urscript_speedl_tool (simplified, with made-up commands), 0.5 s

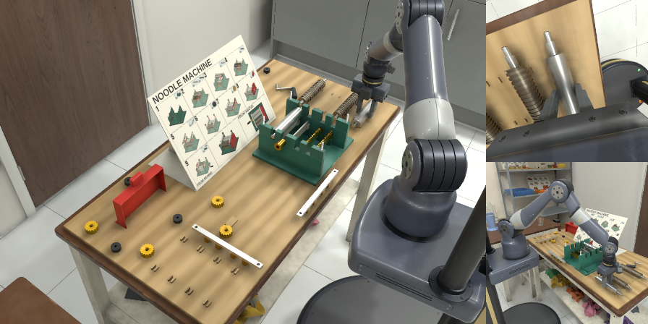R 422 1005 1310, 0 100 0, 81 0 -58, 33. Base. Camera 1791, 1 69 73, 100 -1 0

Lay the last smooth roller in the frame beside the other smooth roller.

speedl(in_tool([0.001, 0.000, -0.046, 0.00, 0.00, 0.00]), a=5)
rq_move(252)
set_base([0.000, 0.000, 0.000])
